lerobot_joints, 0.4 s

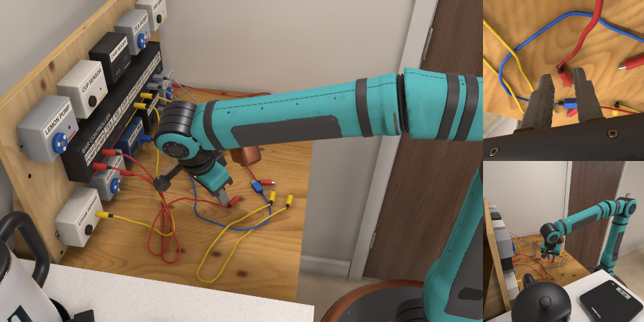R joints 25 -5 112 -16 84 127, 484 -266 54, -28 -18 -94, 53 -85 1, 22. Camera 555 428 738, -13 -75 -65, -98 18 -1
{"j1.pos": 24.9, "j2.pos": -4.7, "j3.pos": 112.0, "j4.pos": -16.4, "j5.pos": 83.6, "j6.pos": 126.9, "grip.pos": 20}

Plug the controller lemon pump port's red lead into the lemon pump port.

{"j1.pos": 19.8, "j2.pos": -2.8, "j3.pos": 113.2, "j4.pos": -30.0, "j5.pos": 90.5, "j6.pos": 127.7, "grip.pos": 20}
